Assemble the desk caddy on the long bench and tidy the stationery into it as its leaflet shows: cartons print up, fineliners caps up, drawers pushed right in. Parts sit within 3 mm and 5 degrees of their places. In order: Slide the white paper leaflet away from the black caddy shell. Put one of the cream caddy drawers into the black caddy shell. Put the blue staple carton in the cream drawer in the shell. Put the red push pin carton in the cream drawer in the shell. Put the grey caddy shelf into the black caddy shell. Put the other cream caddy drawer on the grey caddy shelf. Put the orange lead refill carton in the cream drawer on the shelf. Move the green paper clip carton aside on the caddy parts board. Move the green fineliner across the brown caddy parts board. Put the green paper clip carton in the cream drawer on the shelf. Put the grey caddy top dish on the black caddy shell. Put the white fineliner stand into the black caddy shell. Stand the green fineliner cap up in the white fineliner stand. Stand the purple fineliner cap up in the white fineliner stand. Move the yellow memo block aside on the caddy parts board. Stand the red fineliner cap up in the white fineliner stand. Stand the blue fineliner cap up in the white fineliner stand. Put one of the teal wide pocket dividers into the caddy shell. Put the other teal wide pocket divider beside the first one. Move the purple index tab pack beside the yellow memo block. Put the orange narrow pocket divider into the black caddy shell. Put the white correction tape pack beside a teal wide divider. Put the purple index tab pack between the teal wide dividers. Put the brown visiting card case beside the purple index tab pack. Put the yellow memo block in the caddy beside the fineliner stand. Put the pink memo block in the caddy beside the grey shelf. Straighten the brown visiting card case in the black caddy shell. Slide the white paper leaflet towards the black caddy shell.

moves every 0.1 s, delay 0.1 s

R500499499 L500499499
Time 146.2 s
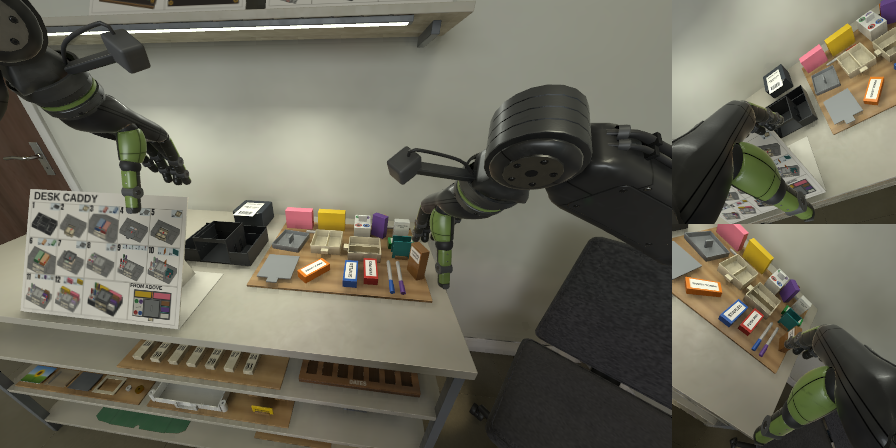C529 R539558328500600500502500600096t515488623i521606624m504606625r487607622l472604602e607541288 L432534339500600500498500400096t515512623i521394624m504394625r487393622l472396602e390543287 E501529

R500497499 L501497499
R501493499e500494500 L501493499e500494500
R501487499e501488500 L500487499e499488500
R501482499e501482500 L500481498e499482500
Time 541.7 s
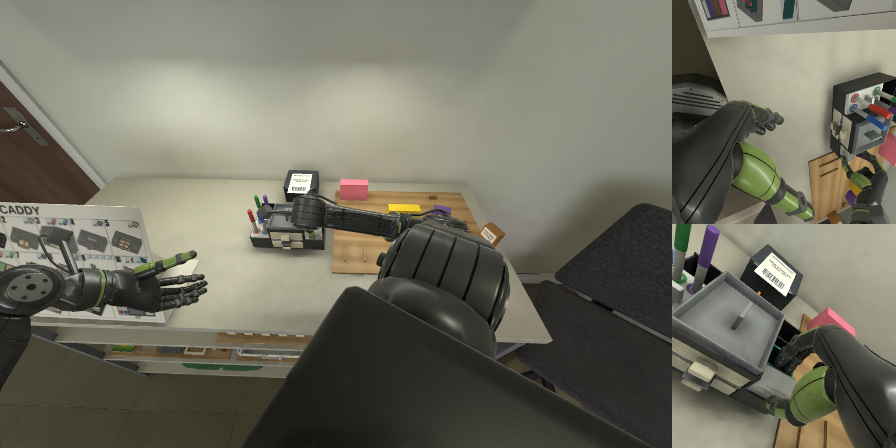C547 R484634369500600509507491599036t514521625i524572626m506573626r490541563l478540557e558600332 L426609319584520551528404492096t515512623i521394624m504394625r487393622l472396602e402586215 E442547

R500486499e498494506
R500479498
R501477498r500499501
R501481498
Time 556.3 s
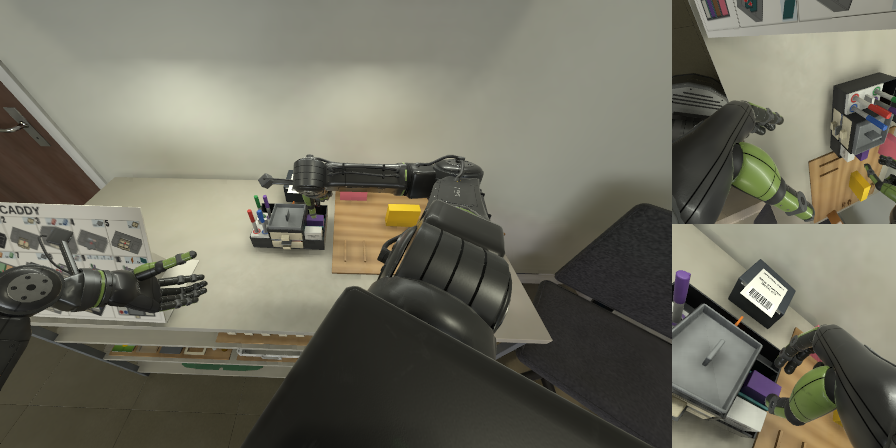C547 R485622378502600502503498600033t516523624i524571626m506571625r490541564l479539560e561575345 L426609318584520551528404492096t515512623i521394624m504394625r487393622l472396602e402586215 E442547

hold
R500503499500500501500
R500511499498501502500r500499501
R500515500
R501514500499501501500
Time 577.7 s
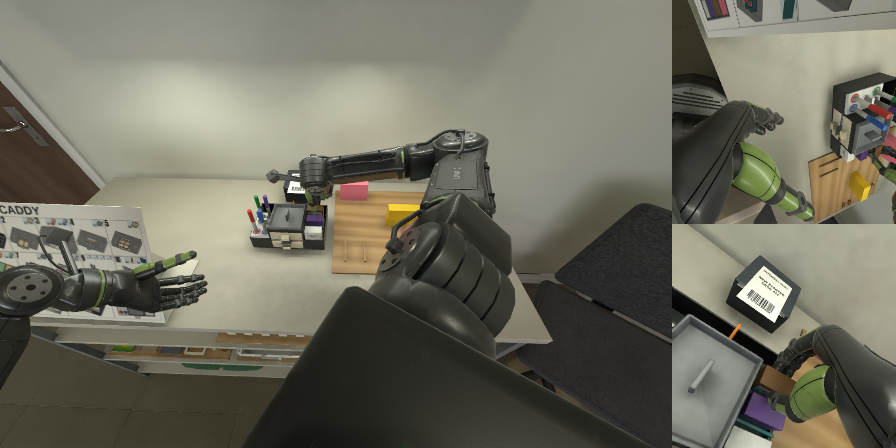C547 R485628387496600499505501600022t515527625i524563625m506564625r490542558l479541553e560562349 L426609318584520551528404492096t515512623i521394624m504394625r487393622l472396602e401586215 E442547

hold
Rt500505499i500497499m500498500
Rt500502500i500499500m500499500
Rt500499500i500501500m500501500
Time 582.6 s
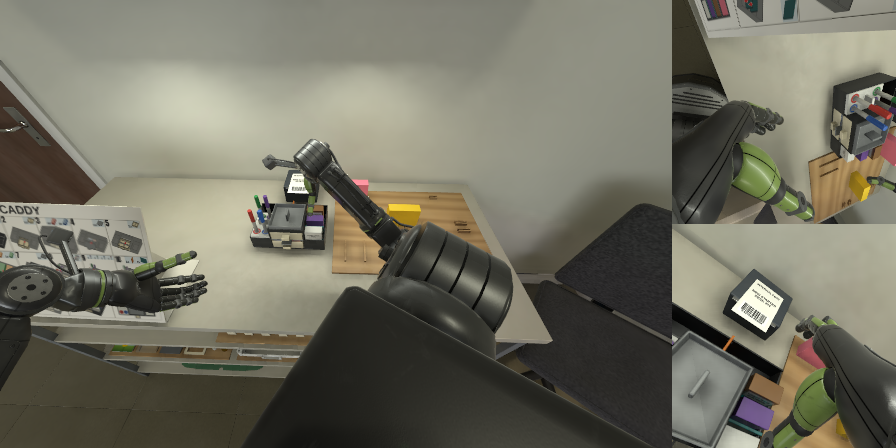C547 R485618387496600499505501600096t515463607i521630607m504630608r488631605l469625583e541611329 L426609319584520551528404492096t515512623i521394624m504394625r487393622l472396602e402586215 E442547

R506499499502494500500t500507506i500489509m500489509r500489509l503491510
R512499499503486500500t500512509i500487510m500488510r500488510l503490511
R518499499504480500500i500487510m500488510r500488509l502490511
R522499500505475499500t500508506i500494504m500495504l500496504
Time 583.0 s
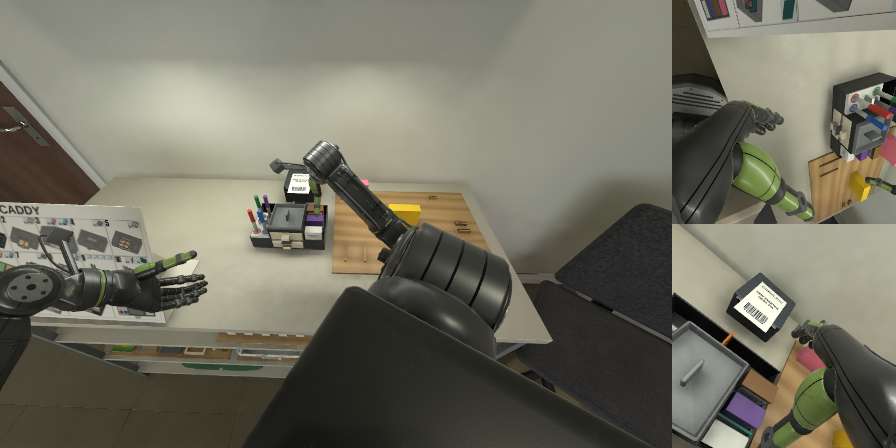C547 R488619387496600501491499600096t515471613i521620616m504620617r488621613l472617592e546611328 L426609319584520551528404492096t515512623i521394624m504394625r487393622l472396602e402586215 E442547

R526500500506472498500t500506503i500495503m500494503r500495503l500495504
R529501500506470498500t500504502i500496502m500496502r500496503
R530501499506470497500t500504502l500497502
R532501499507470496500i500496502m500497501
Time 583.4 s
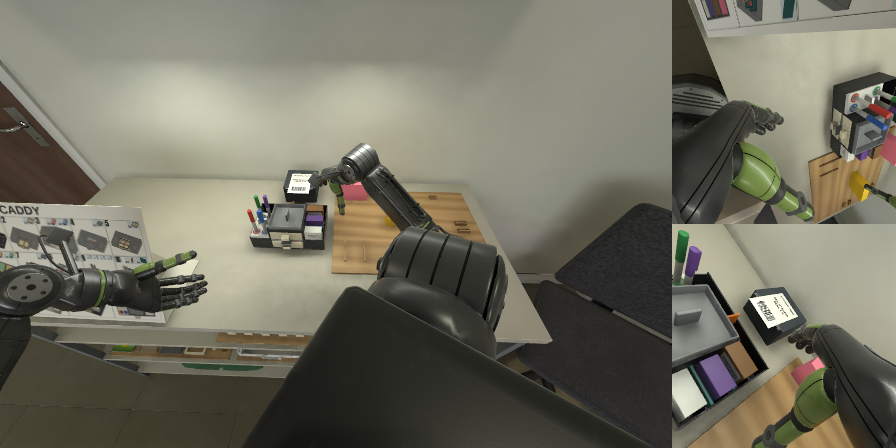C547 R499619388497600508450492586096t515479618i521613620m504614621r488614617l472611597e562609320 L426609319584520551528404492096t515512623i521394624m504394625r487393622l472396602e401586215 E442547

R535502499505470495500t500495498i500500501m500499501
R538503501503470494500t500501500i500501500
R542504503501470493500t500513504i500494502m500496501
R546504504501470492500t500503502i501500500m500501500
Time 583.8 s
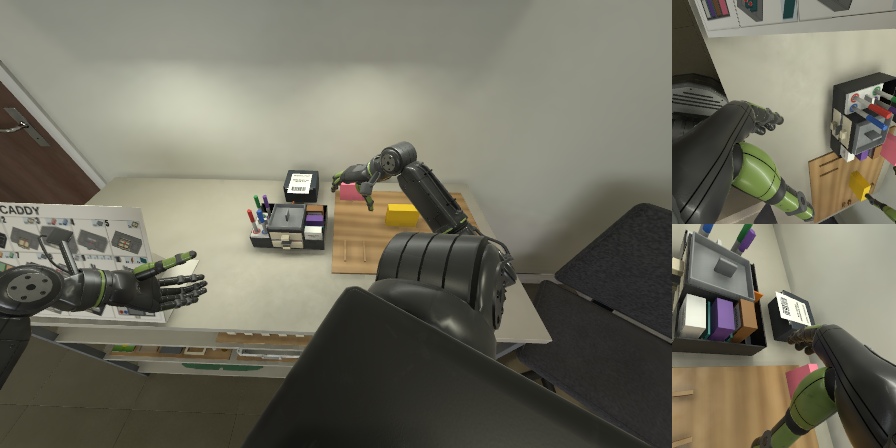C547 R516621388500599514416492554096t515480618i521612621m504613622r488614618l472610598e575604313 L426609319584520551528404492096t515512623i521394624m504394625r487393622l472396602e401586215 E442547

R551504504499472492500t500503501i500497501m500498500
R556504504497474493500t500494498i500504498m500502499
R556503503493479495500i500502499
R553501503490485497500t500497499
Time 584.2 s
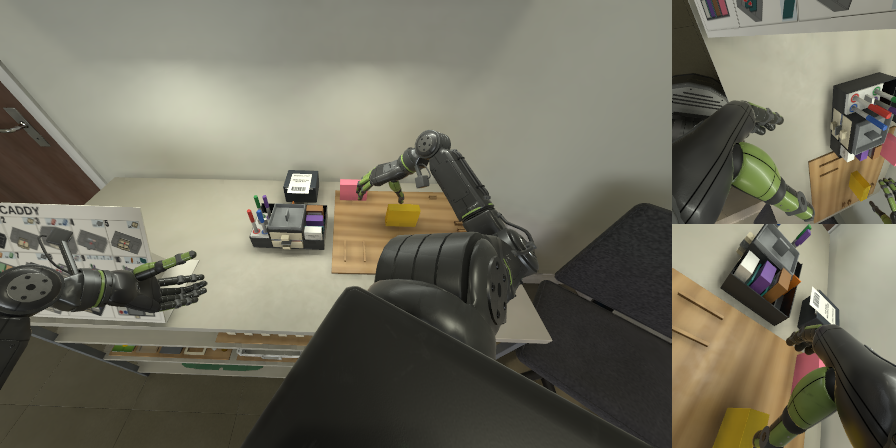C547 R539623390505599512401503516096t515483620i521611621m504611622r488613618l472610598e581595315 L426609319584520551528404492096t515512623i521394624m504394625r487393622l472396602e401586215 E442547

R543500502491491499500m500501500
R533501501493496499500
R518501500
R505499499499500499500
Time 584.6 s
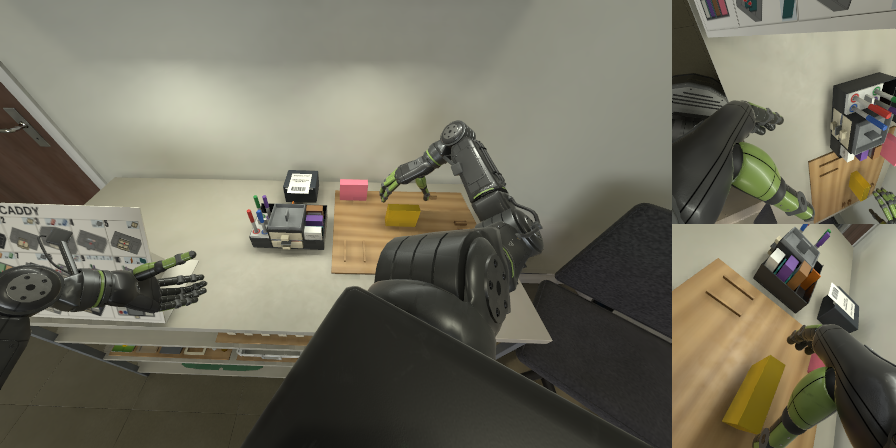C547 R556624391505600501400505504096t515481619i521612620m504613622r488613618l472610598e582588321 L426609318584520551528404492096t515512623i521394624m504394625r487393622l472396602e401586215 E442547

hold
hold
R500511498
R500523498
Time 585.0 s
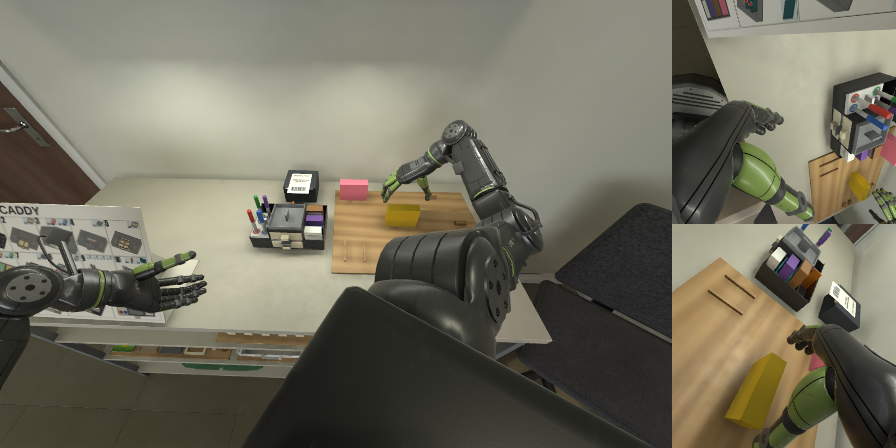C547 R556626391505600500400505504096t515481619i521612620m504613622r488613618l472610598e582588321 L426609318584520551528404492096t515512623i521394624m504394625r487393622l472396602e401586215 E442547

R501524499
R501518499
R500509499
hold
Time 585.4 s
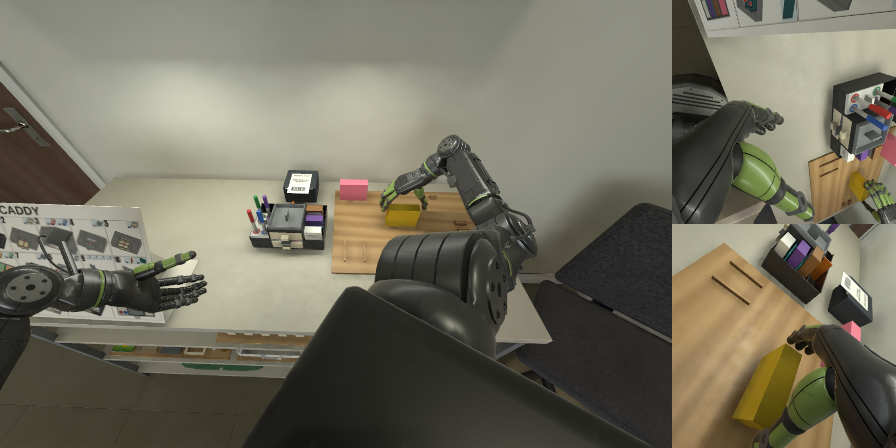C547 R557635391505600500400505504096t515481619i521612620m504613622r488613618l472610598e581590320 L426609318584520551528404492096t515512623i521394624m504394625r487393622l472396602e401586215 E442547

hold
Rt500504502i500495503m500494503r500493503l500494504
Rt500512505i500489505m500488504r500487503l500490507
Ri500488504m500488503r500488503l500490506
Rt500509503i500489502m500490501r500492501l501493504
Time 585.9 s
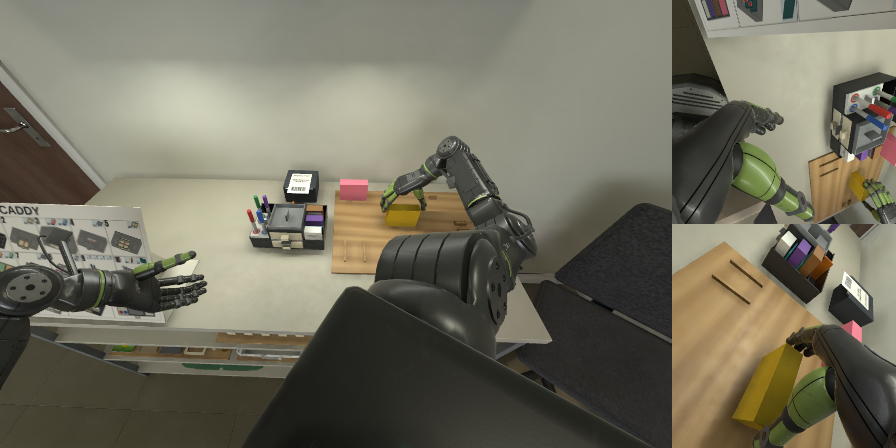C547 R557635391505600500400505504096t515485621i521608623m504607624r488607620l472605601e581590320 L426609318584520551528404492096t515512623i521394624m504394625r487393622l472396602e401586215 E442547

Rt500498499i500498501m500499500r500494500l501495503
Rt500510502i500493502m500497500
Rt500522504i499487503m500494501
R501499498t500532504i499482503m500492501
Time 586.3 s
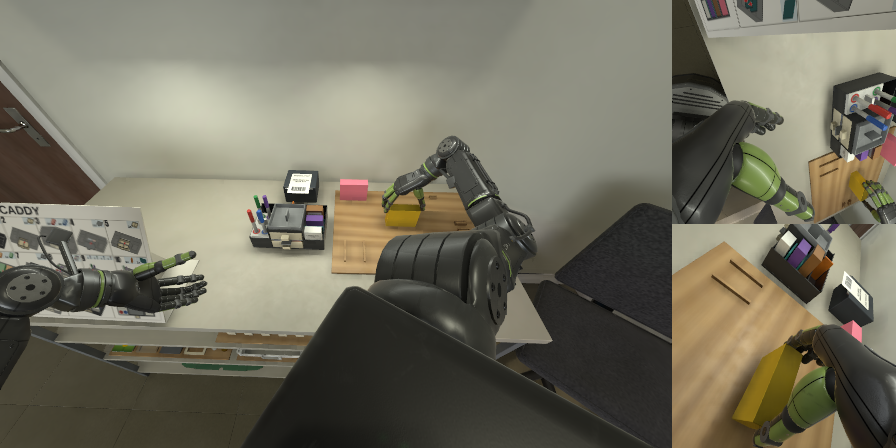C547 R557635391505600500400505504096t515486622i521603625m504602625r488597621l473597606e581590320 L426609318584520551528404492096t515512623i521394624m504394625r487393622l472396602e401586215 E442547

Rm500492501
Rt501535505i500478502m500486500r500495500l500497501
Ri500477502
hold
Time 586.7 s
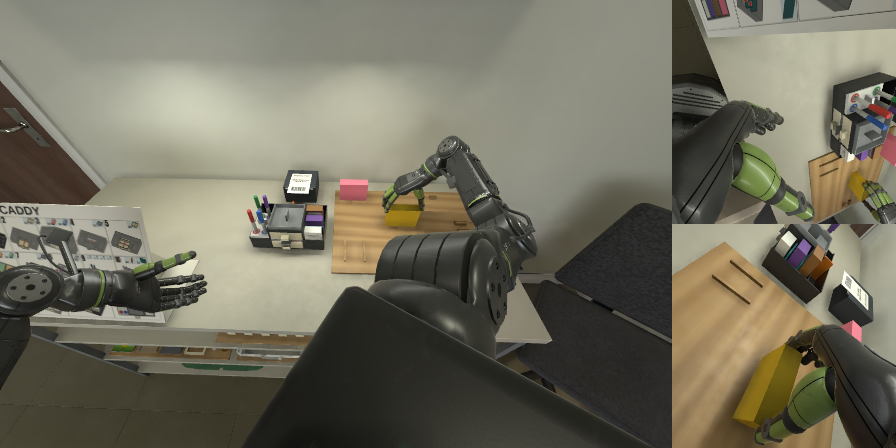C547 R557634392506600500400506504096t515487623i521600625m504601625r488593621l473591609e581590320 L426609319584520551528404492096t515512623i521394624m504394625r487393622l472396602e401586215 E442547

hold
R500496498t502535505i499480502m500488501l499503499
R500491497
R501486498
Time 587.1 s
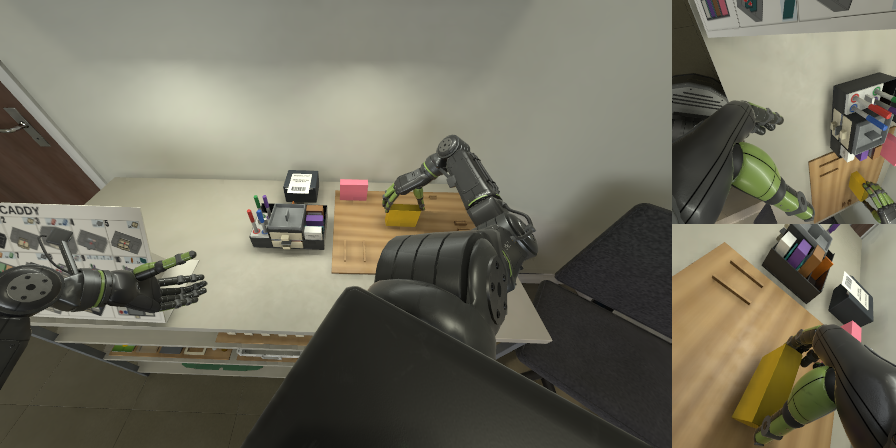C547 R557634391506600500400506504096t515488623i521601625m504601625r488592621l473590609e581590320 L426609319584520551528404492096t515512623i521394624m504394625r487393622l472396602e401586215 E442547

R501482498500500500500
R501477498
R501476498
R500484498
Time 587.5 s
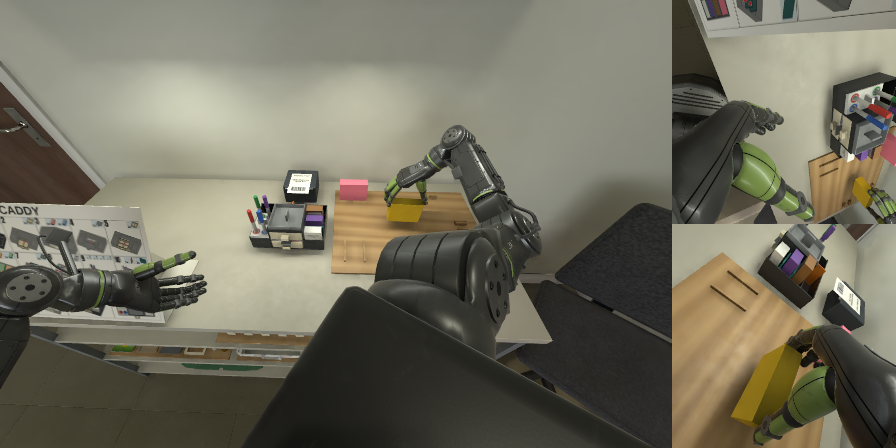C547 R557625391506600500400506504096t516488623i521601625m504601625r488592621l473591609e582588321 L426609318584520551528404492096t515512623i521394624m504394625r487393622l472396602e401586215 E442547

hold
hold
Rt500535505i500479502m500487500
hold
R496491499500498503500
